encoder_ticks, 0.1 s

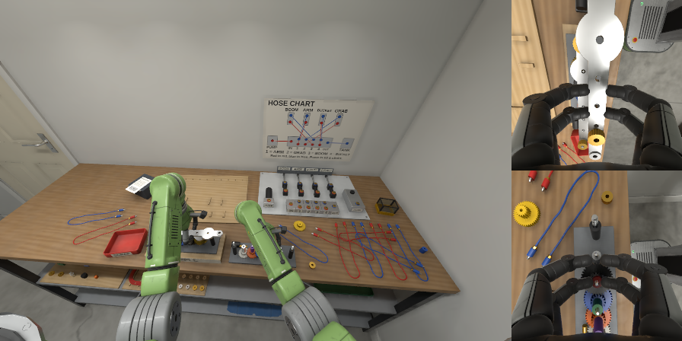R joints -31 2 51 49 91 154 -40, 482 -67 70, -2 -44 -90, -100 4 0, 9, tips 19 -12 130, 18 12 131, -18 13 131, -18 -13 131. L joints 10 -16 80 54 109 160 99, 483 271 158, 0 0 -100, -100 -1 0, 18, tips 18 18 129, 18 -16 130, -18 -16 130, -18 17 130. Torso joints 780. Base. Camera 119 4 778, 77 3 -63, 3 -100 0
1700,2075,2628,2606,3084,3798,1596,9,19,-12,130,18,12,131,-18,13,131,-18,-13,131,2164,1862,2957,2661,3287,3873,3179,18,18,18,129,18,-16,130,-18,-16,130,-18,17,130,780,0,0,2048

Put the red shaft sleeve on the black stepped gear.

1700,2075,2627,2607,3085,3797,1597,13,19,-16,130,18,16,131,-18,10,127,-18,-10,128,2164,1862,2958,2660,3286,3874,3179,3,18,5,122,11,5,117,-25,5,117,-25,-4,118,780,0,0,2048
